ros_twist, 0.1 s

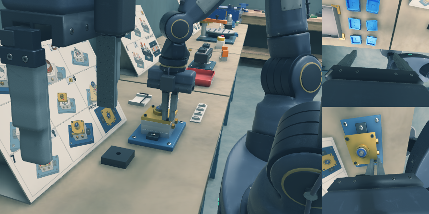R 340 -133 76, 0 2 -100, -100 1 0, 7. L 303 385 283, 0 0 -100, 0 -100 0, 110. Base. Camera 167 624 402, 23 -90 -36, -96 -27 7

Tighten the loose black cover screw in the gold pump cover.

right_twist: {linear: {x: 0.004, y: 0.000, z: -0.001}, angular: {x: 0.00, y: 0.01, z: -2.09}}
right_gripper: {position: 0.000}
left_twist: {linear: {x: 0.000, y: 0.000, z: 0.000}, angular: {x: 0.00, y: 0.00, z: 0.00}}
left_gripper: {position: 0.110}
cmd_vel: {linear: {x: 0.000, y: 0.000}, angular: {z: 0.00}}
